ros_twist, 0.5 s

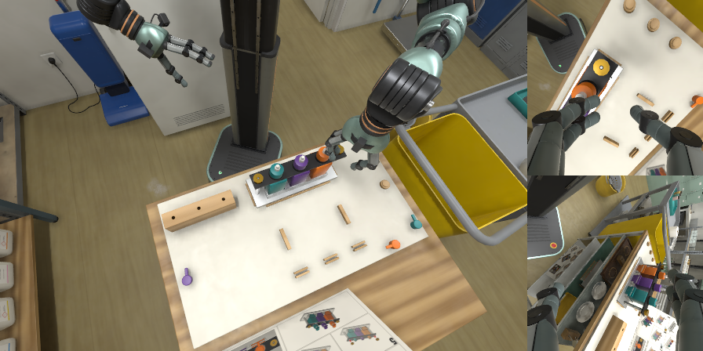R 188 -76 196, -3 76 -65, 1 65 76, 126, tips 0 -75 146, 12 74 147, -12 74 147. L 339 361 190, -1 0 -100, 38 92 0, 37, tips 0 28 145, 12 -27 147, -12 -27 146. Base. Camera 641 208 692, -38 -5 -92, -24 97 5

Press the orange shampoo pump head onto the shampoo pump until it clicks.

right_twist: {linear: {x: 0.000, y: 0.000, z: 0.000}, angular: {x: 0.00, y: 0.00, z: 0.00}}
right_gripper: {position: 0.126}
right_thumb: {thumb_x: 0.000, thumb_y: 0.000, thumb_z: 0.000}
right_index: {index_x: 0.000, index_y: 0.000, index_z: 0.000}
right_middle: {middle_x: 0.000, middle_y: 0.000, middle_z: 0.000}
left_twist: {linear: {x: 0.079, y: 0.132, z: -0.081}, angular: {x: 0.01, y: -0.01, z: 1.51}}
left_gripper: {position: 0.037}
left_thumb: {thumb_x: 0.000, thumb_y: 0.000, thumb_z: 0.000}
left_index: {index_x: 0.000, index_y: 0.000, index_z: 0.000}
left_middle: {middle_x: 0.000, middle_y: 0.000, middle_z: 0.000}
cmd_vel: {linear: {x: 0.000, y: 0.000}, angular: {z: 0.000}}
